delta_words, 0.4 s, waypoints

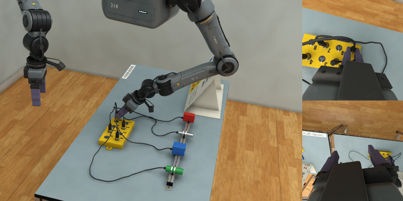R -355 744 1321, 1 100 -1, -6 1 100, 94. L -69 1001 1654, -61 79 12, 20 0 98, 15. Base. Camera 1069, 4 48 88, 100 -8 0

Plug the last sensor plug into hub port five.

R right 0 L down 4 close 15 B500500500
